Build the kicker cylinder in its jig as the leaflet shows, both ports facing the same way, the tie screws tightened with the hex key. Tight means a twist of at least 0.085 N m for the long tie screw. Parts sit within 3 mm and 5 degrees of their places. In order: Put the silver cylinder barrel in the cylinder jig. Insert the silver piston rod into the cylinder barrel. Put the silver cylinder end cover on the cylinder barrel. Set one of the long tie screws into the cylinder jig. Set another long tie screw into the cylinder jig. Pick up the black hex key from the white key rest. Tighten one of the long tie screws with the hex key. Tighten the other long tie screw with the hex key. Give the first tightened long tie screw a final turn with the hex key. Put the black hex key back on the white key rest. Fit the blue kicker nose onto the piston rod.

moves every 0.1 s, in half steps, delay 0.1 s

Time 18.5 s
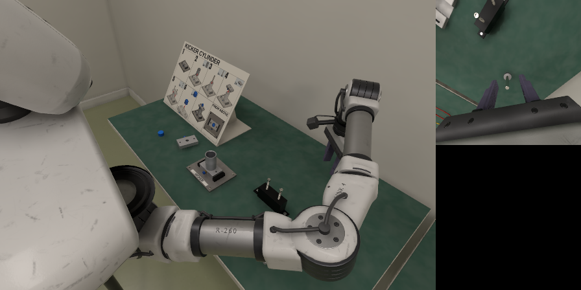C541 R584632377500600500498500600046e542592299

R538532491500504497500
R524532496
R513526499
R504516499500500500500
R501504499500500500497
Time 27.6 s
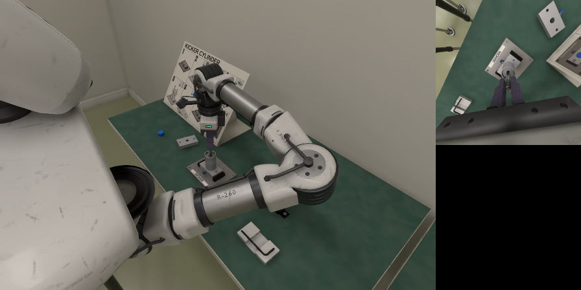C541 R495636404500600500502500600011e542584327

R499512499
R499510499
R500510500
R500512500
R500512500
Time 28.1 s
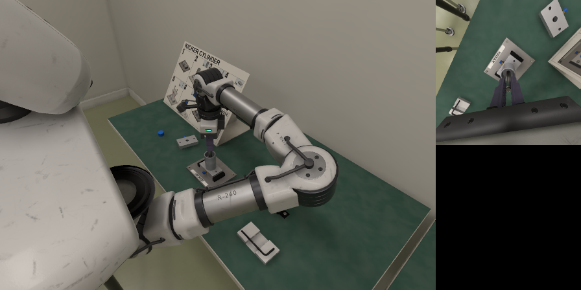C541 R495639404500600500502500600011e542586327

R500510500
R500510500
R500510500
R500508500
R500506500
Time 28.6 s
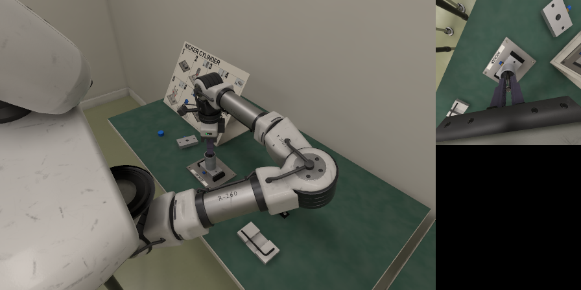C541 R495642404500600500502500600011e542587327

R500504500
R500504500
R500506500
hold
R499504501
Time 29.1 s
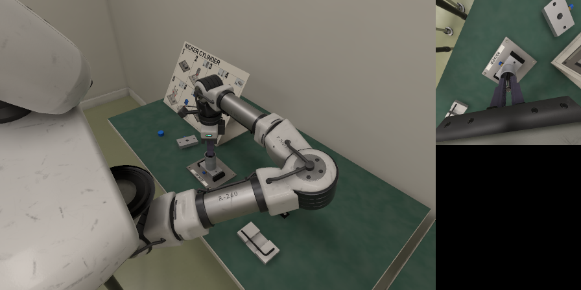C541 R495643404500600500502500600011e543588327

R499506501
hold
R500508500
hold
R500500500
hold
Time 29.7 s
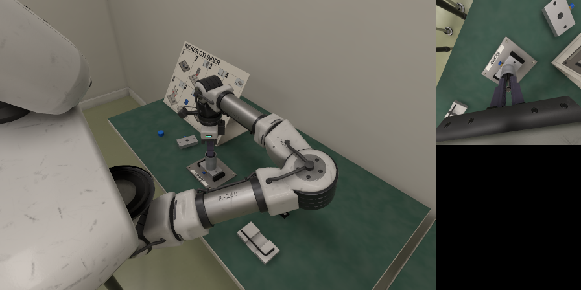C541 R495644404500600500502500600011e543588327

hold
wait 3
R500500500500500500524
hold
hold
hold
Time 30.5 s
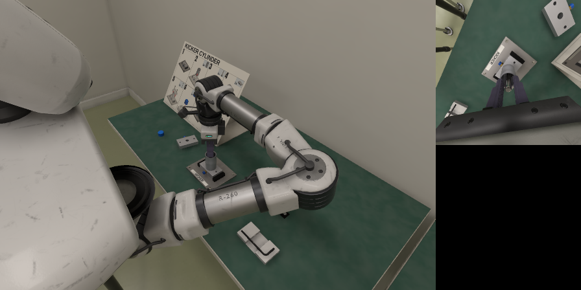C541 R495644404500600500502500600028e543588327

hold
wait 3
R497488500500500500503
R499474501500500500508
R501458501
R500448503500502500509
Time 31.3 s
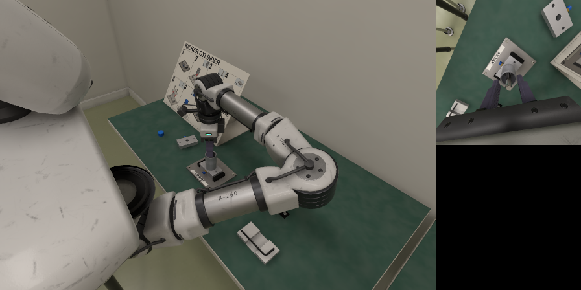C541 R495641404500600500502500600043e542587327

R497446506500504500500
R491450511500508500507
R487468518500520500500
R481490526500530500507e492492532
R480500531500532500500e494500539
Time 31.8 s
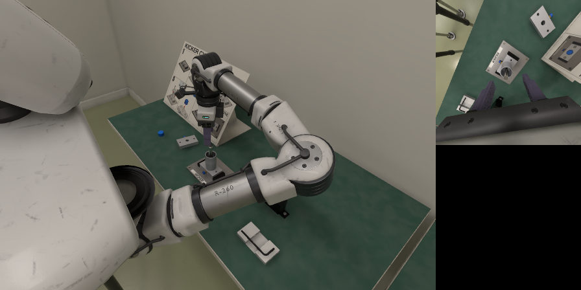C541 R493628406500600500511500599059e540580329

R481502532500532500508e495504541
R480502531500532500500e492500538
R477502531501532501507e492504538
R475502532501532501500e489498538
R478504532500534500507e486492538
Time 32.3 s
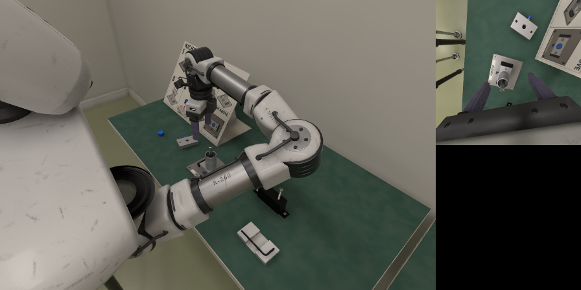C541 R487629415500600500540500592081e538580340

R478504532500534500500e488502539
R477504531500532500507e491516542
R477504531500532500500e488508539
R478502532501532499505e484492532
R477510536501532499500e482496536
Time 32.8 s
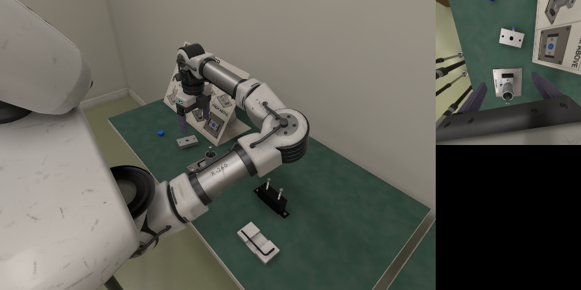C541 R481630424500600499567501574095e534581351

R475520541500532500500e485516545
R474538548500530500500e486534555
R469552552500530500500e482534556
R472562549501528501500
R476564542503524500500
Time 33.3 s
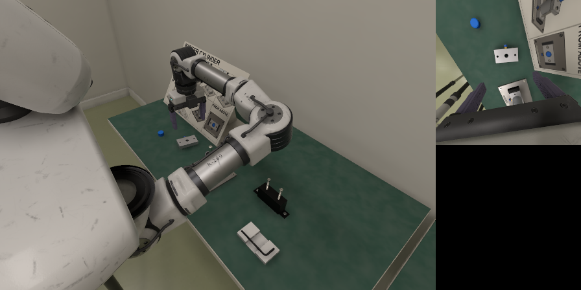C541 R474637435500600499586500551100e529586365

R487560527501514499500
R493554513500504500500
R498544504
R500532500
R500516500
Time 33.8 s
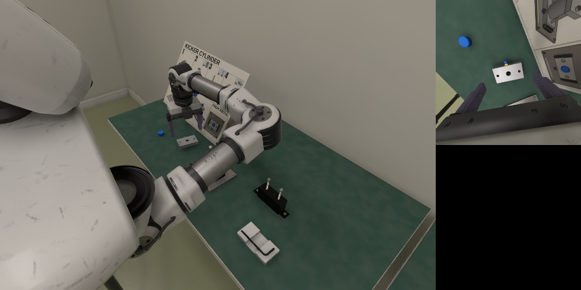C541 R471653442500600500591500541100e527592371

hold
hold
R500506500
R500512500500500500496
R500518500
